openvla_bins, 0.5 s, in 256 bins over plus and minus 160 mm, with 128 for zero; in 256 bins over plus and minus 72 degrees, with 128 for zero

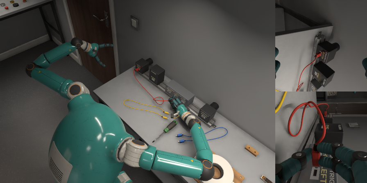R 213 53 1409, -47 -59 66, -9 -72 -69, 5, tips 0 -20 145, 12 2 140, -12 2 139. L -212 -251 1524, 70 21 69, 42 -89 -16, 126, tips 0 75 145, 12 -74 147, -12 -74 147. Base. Camera 1165, 0 -66 -75

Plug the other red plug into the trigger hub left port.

139 123 138 134 125 127 0 128 128 128 128 128 128 128 128 128 128 128 128 128 128 128 255 128 128 128 128 128 128 128 128 128 128 128 128
